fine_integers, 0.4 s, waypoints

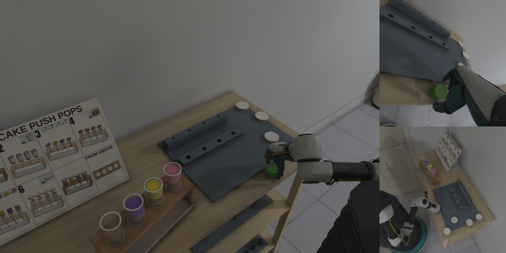R 242 -383 36, -1 0 -100, 35 -94 -1, 40, tips 15 9 125, 15 85 126, 7 44 74, -9 40 66, -21 39 59. Base. Camera 453 327 803, 9 -76 -65, -99 -12 1
24159,-38302,3551,-30865,-5550,117,3981,1460,939,12454,1452,8475,12571,650,4365,7379,-949,4017,6626,-2124,3922,5932,0,0,0

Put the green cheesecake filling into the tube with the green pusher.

24124,-38295,3555,-30846,-5761,62,3097,1459,1579,12456,1454,7855,12572,652,4366,7390,-949,4017,6638,-2153,3932,5923,-17,-12,7
